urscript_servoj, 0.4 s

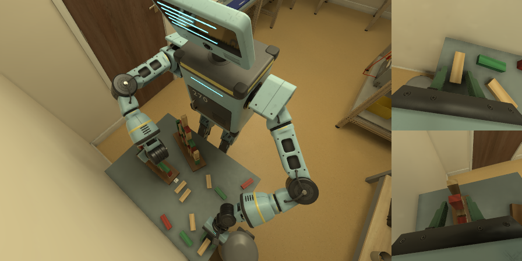R joints 110 4 -125 87 -88 104 -12, 437 -154 165, 1 -74 -67, -100 -2 0, 44. L joints 64 57 -86 92 -155 39 68, 552 371 17, 67 1 -74, 2 -100 0, 44. Torso joints 506. Base. Camera 534 324 1009, -36 -34 -87, -65 76 -3
servoj([1.9153, 0.0630, -2.1738, 1.5232, -1.5300, 1.8080, -0.2087]) # right
rq_move(153) # right
servoj([1.1192, 1.0032, -1.4925, 1.6037, -2.7057, 0.6723, 1.1868]) # left
rq_move(153) # left
set_torso([0.506])
set_base([0.000, 0.000, 0.0000])

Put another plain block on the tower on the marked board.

rq_move(220) # left
set_base([0.000, 0.000, 0.0002])
